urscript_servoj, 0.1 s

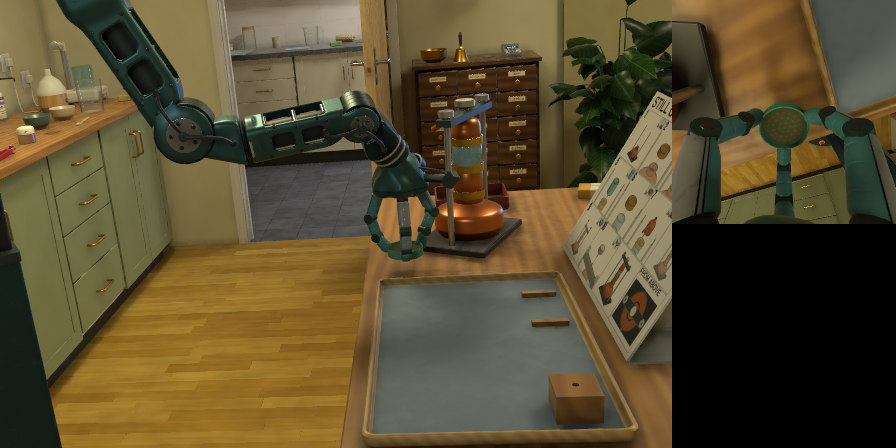R joints 24 18 78 18 -60 152, 521 -165 47, 0 0 -100, -100 0 0, 52, tips 0 -36 152, 31 18 152, -28 16 152. Torso joints 843. Base. Camera -168 -1184 484, 46 83 -30, 86 -51 -9
servoj([0.4185, 0.3206, 1.3579, 0.3084, -1.0444, 2.6522])
rq_move(164)
set_thumb([0.000, -0.036, 0.152])
set_index([0.031, 0.018, 0.152])
set_middle([-0.028, 0.016, 0.152])
set_torso([0.843])
set_base([0.000, 0.000, 0.0000])

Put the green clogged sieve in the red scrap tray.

servoj([0.3981, 0.2781, 1.4673, 0.2846, -1.1040, 2.6960])
rq_move(190)
set_thumb([0.000, -0.018, 0.146])
set_index([0.008, 0.005, 0.143])
set_middle([-0.007, 0.004, 0.143])
set_base([0.000, 0.000, 0.0002])
